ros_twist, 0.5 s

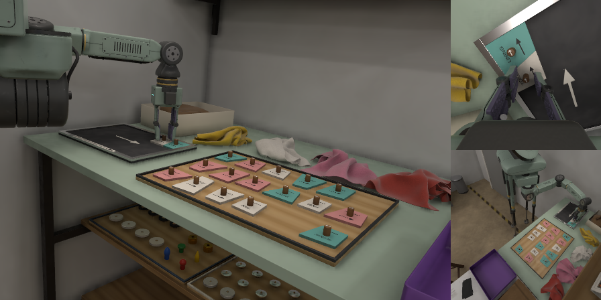R 584 405 38, 0 0 -100, -100 1 0, 31. Base. Camera 248 -710 319, 43 86 -26, 90 -42 9

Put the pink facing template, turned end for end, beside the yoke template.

twist: {linear: {x: -0.018, y: -0.081, z: 0.069}, angular: {x: 0.00, y: 0.00, z: 0.00}}
gripper: {position: 0.031}
cmd_vel: {linear: {x: 0.000, y: 0.000}, angular: {z: 0.000}}
